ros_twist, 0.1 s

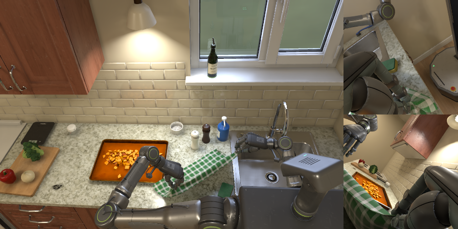R 620 105 1081, 10 66 -74, 13 73 67, 0, tips 17 46 149, 25 60 149, 5 60 149, -15 57 145, -33 60 130. L 383 443 1074, -6 1 -100, 2 100 1, 0, tips 17 -45 149, 26 -60 149, 5 -57 149, -15 -58 145, -33 -60 130. Camera -384 311 2292, 73 11 -68, 9 -99 -7

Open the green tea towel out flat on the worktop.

right_twist: {linear: {x: -0.001, y: 0.010, z: 0.156}, angular: {x: -0.16, y: 0.07, z: -0.12}}
right_gripper: {position: 0.000}
right_thumb: {thumb_x: 0.000, thumb_y: 0.000, thumb_z: 0.000}
right_index: {index_x: 0.000, index_y: 0.000, index_z: 0.000}
right_middle: {middle_x: 0.000, middle_y: 0.000, middle_z: 0.000}
right_ring: {ring_x: 0.000, ring_y: 0.000, ring_z: 0.000}
right_little: {little_x: 0.000, little_y: 0.000, little_z: 0.000}
left_twist: {linear: {x: -0.019, y: -0.009, z: 0.139}, angular: {x: 0.01, y: 0.13, z: 0.00}}
left_gripper: {position: 0.000}
left_thumb: {thumb_x: 0.000, thumb_y: 0.000, thumb_z: 0.000}
left_index: {index_x: 0.000, index_y: 0.000, index_z: 0.000}
left_middle: {middle_x: 0.000, middle_y: 0.000, middle_z: 0.000}
left_ring: {ring_x: 0.000, ring_y: 0.000, ring_z: 0.000}
left_little: {little_x: 0.000, little_y: 0.000, little_z: 0.000}
